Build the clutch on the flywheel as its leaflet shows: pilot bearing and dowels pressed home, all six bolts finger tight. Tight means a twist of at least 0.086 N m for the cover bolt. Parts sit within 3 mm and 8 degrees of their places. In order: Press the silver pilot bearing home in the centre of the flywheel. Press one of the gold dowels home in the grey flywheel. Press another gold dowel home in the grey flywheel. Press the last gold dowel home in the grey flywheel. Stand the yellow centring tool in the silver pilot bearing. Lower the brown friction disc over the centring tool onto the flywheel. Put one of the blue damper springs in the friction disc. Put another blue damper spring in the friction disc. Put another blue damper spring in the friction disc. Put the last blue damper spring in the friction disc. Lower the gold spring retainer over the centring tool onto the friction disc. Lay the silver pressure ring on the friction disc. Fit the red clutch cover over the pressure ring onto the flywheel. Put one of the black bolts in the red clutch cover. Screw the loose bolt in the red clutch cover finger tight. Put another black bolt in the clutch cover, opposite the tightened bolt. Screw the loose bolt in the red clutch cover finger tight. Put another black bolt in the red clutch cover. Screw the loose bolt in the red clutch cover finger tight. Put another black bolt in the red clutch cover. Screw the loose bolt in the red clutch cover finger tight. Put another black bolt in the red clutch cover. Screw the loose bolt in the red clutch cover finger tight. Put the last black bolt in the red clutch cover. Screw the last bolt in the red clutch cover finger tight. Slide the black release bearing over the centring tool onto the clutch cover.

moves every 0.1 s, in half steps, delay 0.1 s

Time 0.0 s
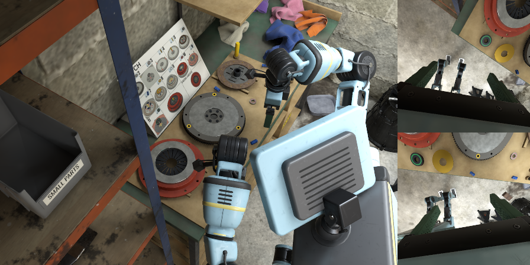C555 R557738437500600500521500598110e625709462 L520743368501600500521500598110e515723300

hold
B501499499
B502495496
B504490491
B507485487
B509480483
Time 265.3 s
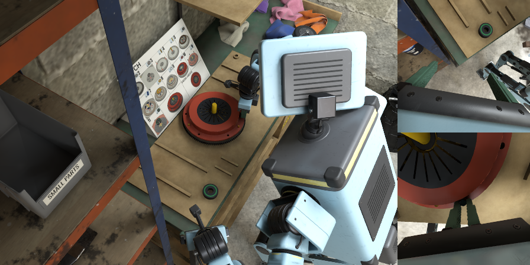C555 R545794477500600500532500595014e601743531 L502773347491588547598499520110e545766268

R497500496500538500500
R498500498500514500514
R500500498500502500507
hold
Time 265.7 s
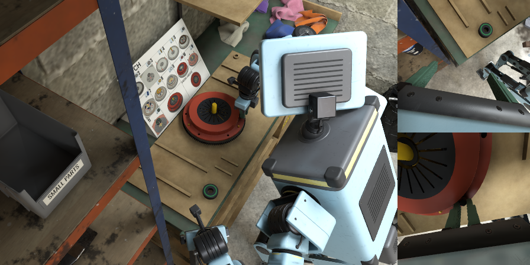C555 R544794477500600500553500585022e600743530 L502773347491588547598499520110e545766268

R500500500
R500500502500494500500
R501500504500470500500
R501500504500444500500
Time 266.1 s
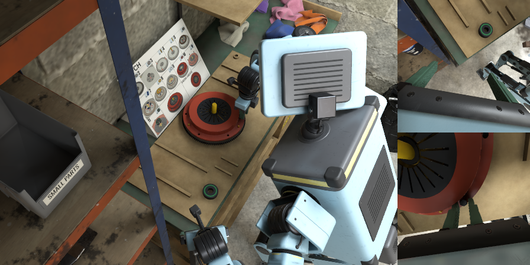C555 R544794477500600500550500587021e600743530 L502773347491588547598499520110e545766268

R501500504500430500500e502502502
R501500504500426500500e502500502
R501500504500426500500e502504502
R499498504500426500500e500508500
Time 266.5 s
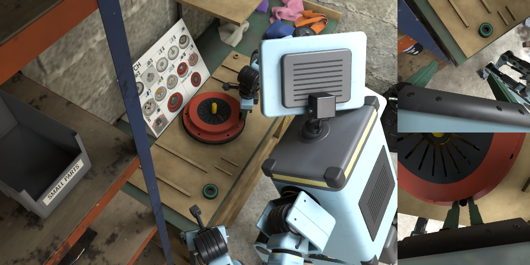C555 R545795478500600500500500600021e601744531 L502773347491588547598499520110e545766268

R499498504500430500500e500506500
R499500504500440500500e500504500
R498502502500464500500
hold
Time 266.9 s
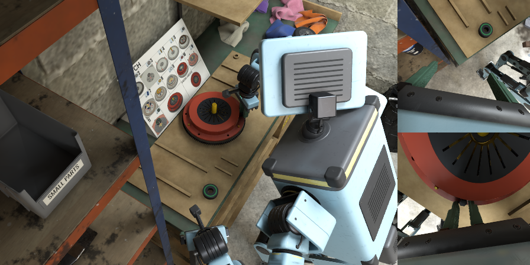C555 R545794479500600500455500589021e601745531 L502773347491588547598499520110e546765268

R500498500500498500500
hold
R500500500500500500479
hold
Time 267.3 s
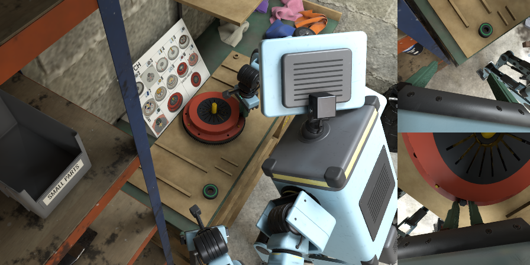C555 R544794479500600500453500588019e601745531 L502773347491588547598499520110e545766268

hold
hold
R500500500500516500500
R502500498500544500500
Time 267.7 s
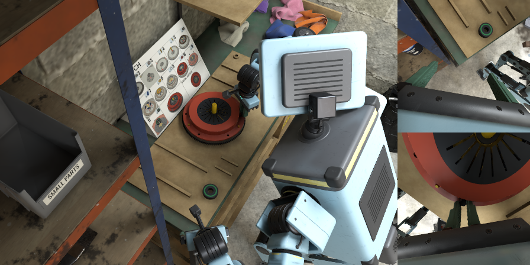C555 R544794479500600500454500589014e601745531 L502773347491588547598499520110e545766268

R502500498500564500500
R501500496500572500500
R501500496500574500500e500488500
R501500496500574500500e498486498
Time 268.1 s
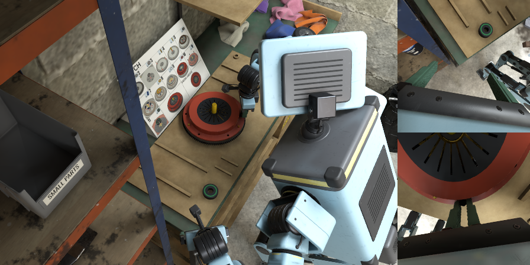C555 R545794478499600500499500600014e601745531 L502773347491588547598499520110e545766268

R501500496500572500500e497490496
R501500496500568500500e498492498
R501500496500550500500
hold
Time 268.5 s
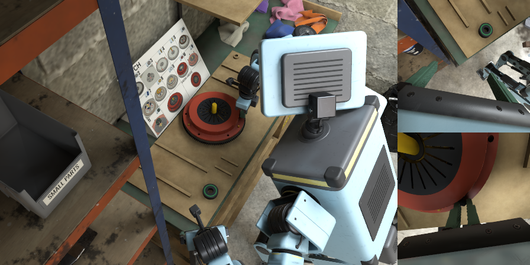C555 R544794477499600500548500588014e600743531 L502773347491588547598499520110e545766268

R502500498500506500515
R502500500500500498507
hold
hold
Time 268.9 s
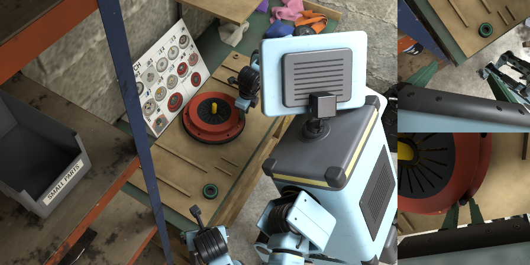C555 R545794477500600500553500585021e600743530 L502773347491588547598499520110e546765268

R500500500500484500500
R500500502500456502500
R501500504500436502500
R499500504500428500500
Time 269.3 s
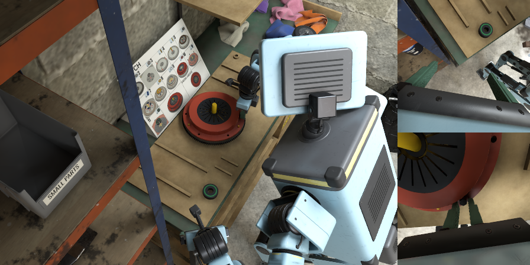C555 R545794477499600500534500594021e600743531 L502773347491588547598499520110e546765268

R499502504500426498500e500504502
R499502504500424500500e502502502
R501500506500426500500e502506502
R499498504500434500500e502504502
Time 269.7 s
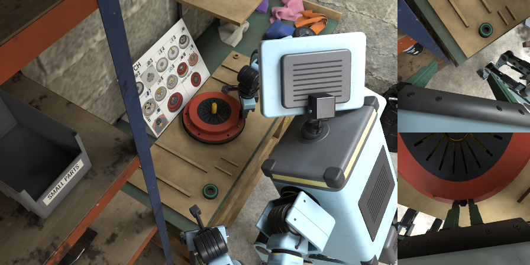C555 R545795478500600500480500598021e601745531 L502773347491588547598500520110e545766268

R498500502500452500500
R498500502500476500500
hold
R500500500
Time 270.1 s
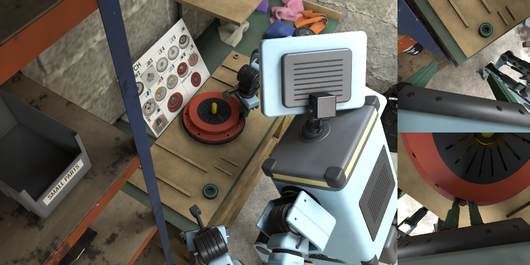C555 R544794479500600500453500588021e601746531 L502773347491588547598499520110e545766268

R500500500500500500479
hold
R500500500
hold
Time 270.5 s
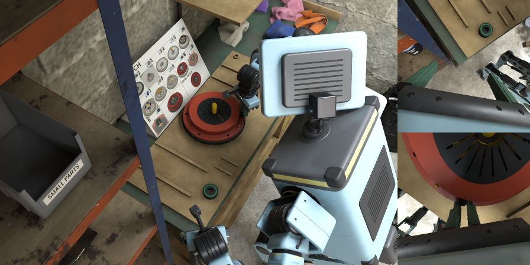C555 R545794479500600500453500588014e601746531 L502773347491588547598499520110e545766268

R500500500500506500500
R500500500500530500500
R502500498500556500500
R502500498502570500500
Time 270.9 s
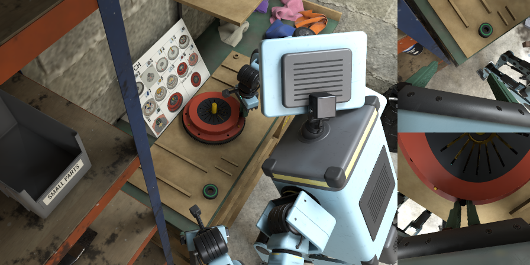C555 R545794479500600499466500594014e601746531 L502773347491588547598499520110e545766268

R499500496502574500500e498488498
R499500496500574500500e500486498
R499500496500574500500
R499500496500570500500
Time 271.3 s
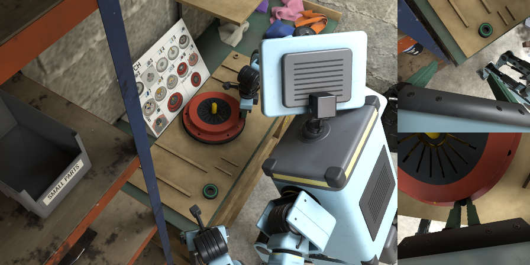C555 R545795478500600500519500598014e601744531 L502773347491588547598499520110e546766268

R499500496500562500500
R500500498500536500500
hold
R500500500500502500500
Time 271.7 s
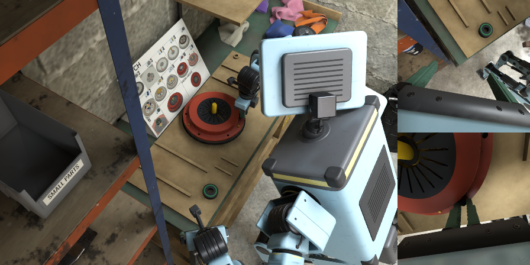C555 R544795477500600500553500585014e600743531 L502773347491588547598499520110e546765268

hold
hold
R500500500500500500514
R500500500500500500507
hold
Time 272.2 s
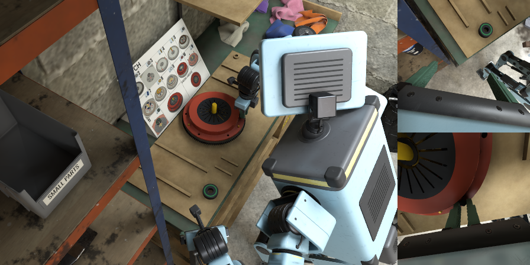C555 R544795477500600500553500585020e600743531 L502773347491588547598499520110e546765268

hold
hold
hold
R500500502500484500500
R501498504500456500500
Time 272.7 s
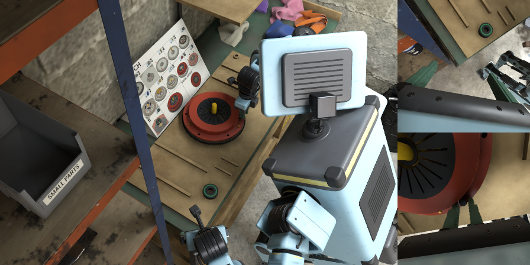C555 R544795477500600500553500585021e600743531 L502773347491588547598499520110e546765268

R501498504500436500500e502500502
R501500504500428500500e502500502
R501500504500426500500e502504502
R501500504500426500500e502506502
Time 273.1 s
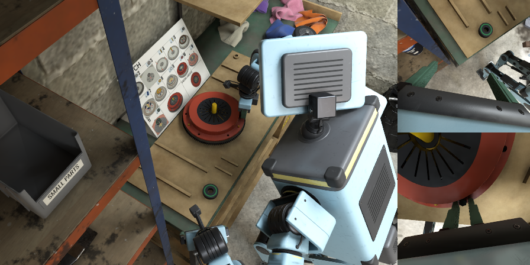C555 R545794478500600500514500599021e601744531 L502773347491588547598499520110e545766268

R499500504500428500500
R499500504500432500500
R498502502500450500500
R498500500500476502500
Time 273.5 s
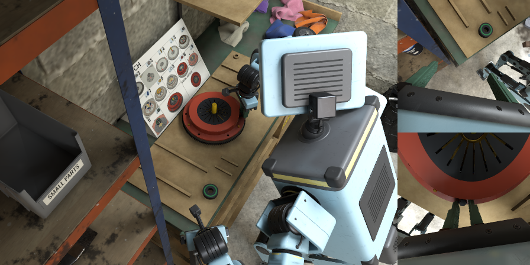C555 R545794479500600500462500593021e601746531 L502773347491588547598499520110e545766268

R500500500
hold
hold
R500500500500500500479
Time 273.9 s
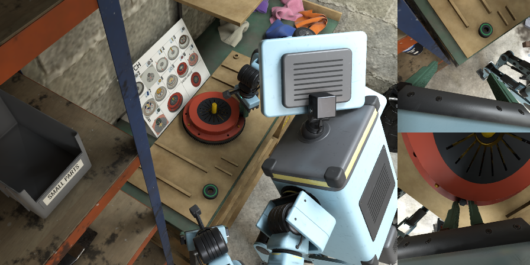C555 R545794479499600500453500588021e601746531 L502773347491588547598499520110e545766268

hold
hold
hold
R500500500500506500500
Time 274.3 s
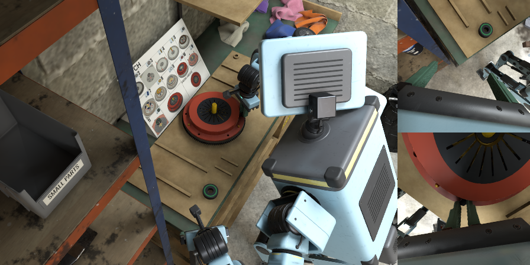C555 R545794479499600500452500588014e601746531 L502773347491588547598499520110e545766268

R500500498500530500500
R502500498500556500500e497490496
R501500496500570500500e497488496
R501500496500574498500e498492498
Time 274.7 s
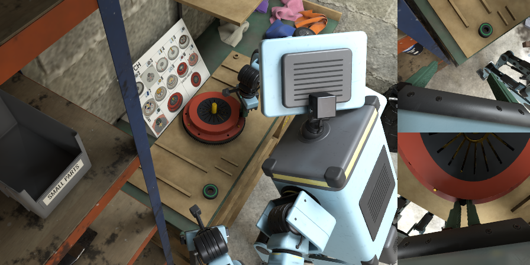C555 R545794478499600500472500596014e601745531 L502773347491588547598499520110e545766268

R499502496500574500500e498494498
R499502496500574500500e495492497
R497500496500570500500
R497500496500560500500
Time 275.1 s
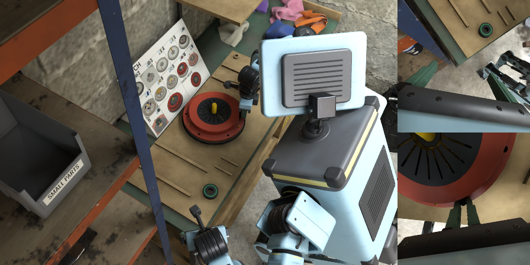C555 R545794477500600500526500596014e601743531 L502773347491588547598499520110e545766268

R498500498500536500500
R500500500500514500514
R500500500500502500507
hold
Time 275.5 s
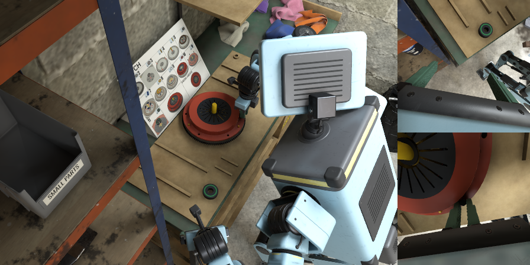C555 R544794477500600500553500585016e600743530 L502773347491588547598499520110e545766268

hold
R500500500500494500500
R500500502500470500500
R501500504500444500500
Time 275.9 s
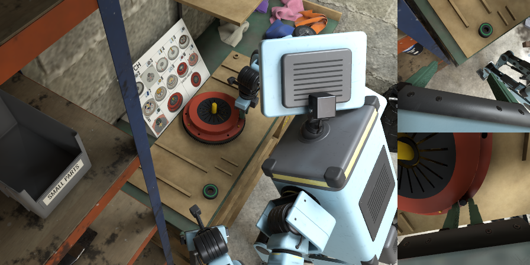C555 R544794477500600500552500586021e600743530 L502773347491588547598499520110e545766268

R501500504500432500500e502502502
R501500504500426500500e502500502
R501500504500426500500e502506502
R499500504500426500500e502506502
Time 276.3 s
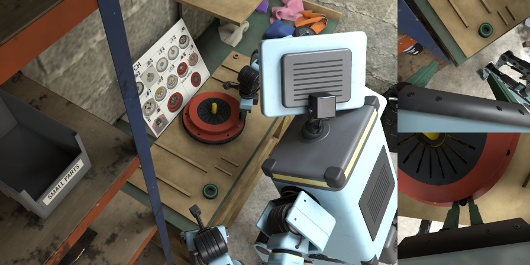C555 R545794478499600500507500600021e601744531 L502773347491588547598499520110e545766268

R499500504500430500500
R498500502500440500500
R500502500500464500500
hold
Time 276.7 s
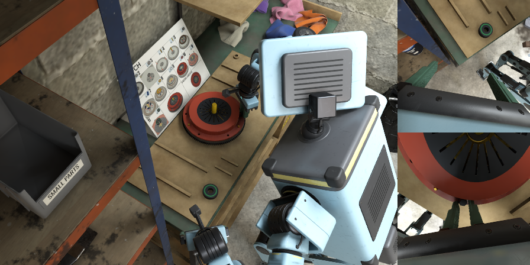C555 R545794479499600500458500591021e601746531 L502773347491588547598499520110e546766268

R500500500
R500500500500500500479
hold
hold
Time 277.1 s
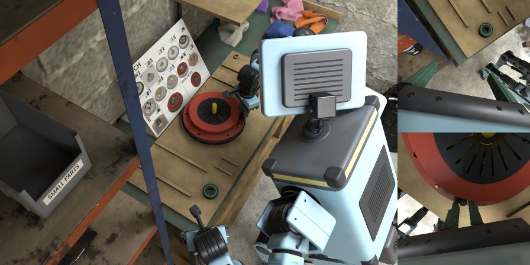C555 R545794479499600500453500588020e601746531 L502773347491588547598499520110e546766268

hold
R500500500500504500500
R502500498500528500500
R502500498500556500500
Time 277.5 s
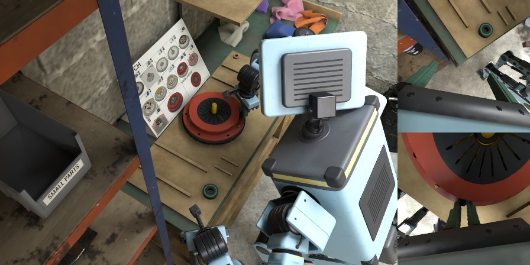C555 R545794479499600500454500589014e601746531 L502773347491588547598499520110e546766268

R501500496500570498500e498490498
R501500496500574498500e500488500
R501500496500576500500e500490498
R501500496500574500500
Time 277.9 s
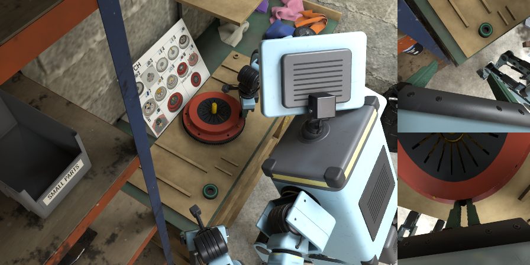C555 R545794478500600500499500600014e601744531 L502773347491588547598499520110e545766268

R501500496500570500500
R501500496500560500500
R502500498500536500500
R502500500500512500514
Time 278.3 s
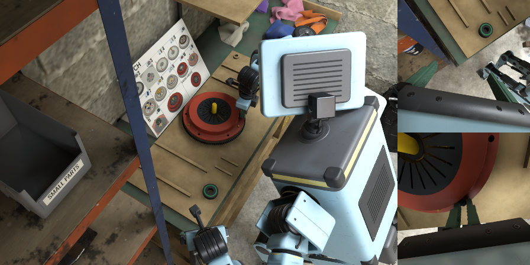C555 R544794477500600500548500588014e600743531 L502773347491588547598499520110e545766268

R502500500500502500507
hold
hold
R498500500500494500500
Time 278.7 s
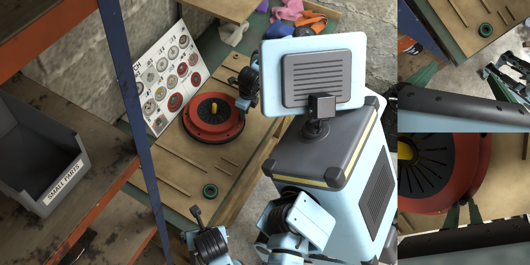C555 R545794477500600500553500585021e600743531 L502773347491588547598499520110e545766268

R500498502500470500500
R500498502500446500500e502500502
R501500504500432500500e502502502
R501502504500426500500e502504502
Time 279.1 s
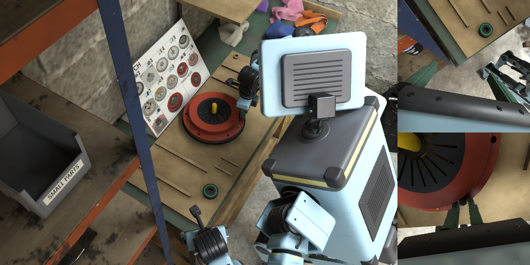C555 R545794477500600500534500594021e600744531 L502773347491588547598499520110e545766268

R499502504500424500500
R499500504500426500500
R499500504500432500500
R499500504500440500500
